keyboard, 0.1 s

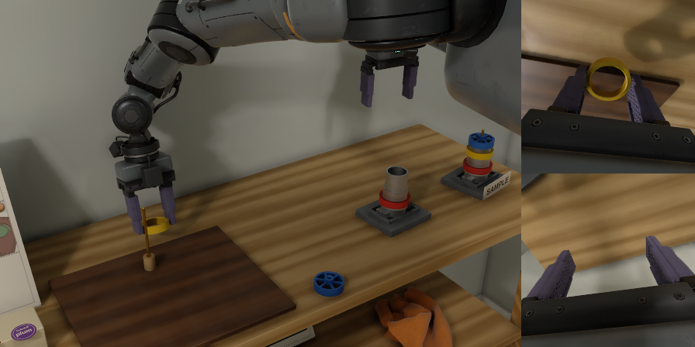R 266 558 1357, 0 100 0, -91 0 -41, 94. L -206 680 1056, 11 97 -21, 86 1 51, 54. Base. Camera 1549, -1 48 88, 100 1 0

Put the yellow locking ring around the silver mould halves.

L> r2 s1 x6
